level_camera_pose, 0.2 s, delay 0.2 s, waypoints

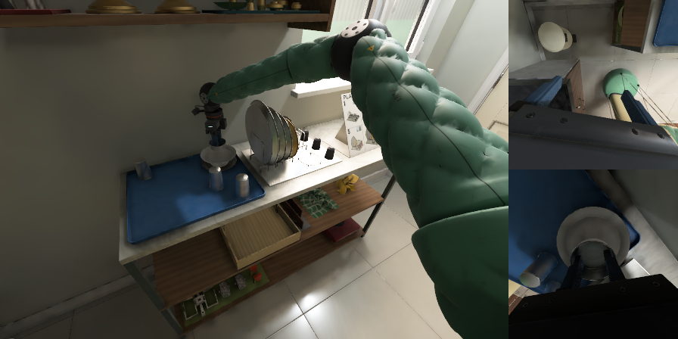R -157 460 768, 0 100 0, 14 0 99, 38. L -592 262 178, 0 100 0, 98 0 21, 110. Base. Camera 571, 0 62 79, 100 -1 0
R461615442500600500514500599038 L352565295500600500598500521110 B500500500

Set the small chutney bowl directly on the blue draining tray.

R458612439500600500514500599041
